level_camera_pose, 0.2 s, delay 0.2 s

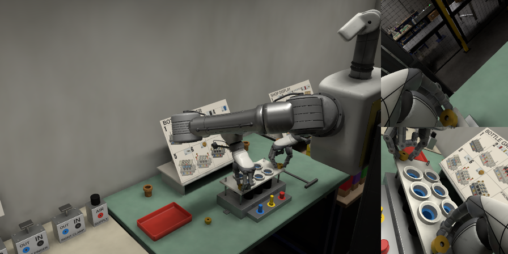R 405 869 1454, 1 100 -1, -98 1 18, 21, tips 15 31 134, 26 69 136, 6 67 135, -11 46 60. L 208 867 1284, 1 100 1, -51 0 86, 22, tips 15 -31 134, 26 -69 136, 7 -68 135, -11 -46 60. Base. Camera 1016, 0 42 91, 100 1 0
R601717614501600499402501518021t500500500i500500500m500500500r500500500 L552717571501600501449500586022t500500500i500500500m500500500r500500500 B500500500

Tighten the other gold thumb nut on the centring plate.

R601717613500600499408500539006t500519494i499490497m500495498 L552717571500600500469500595007t501482495i498509497m500507497r500501501
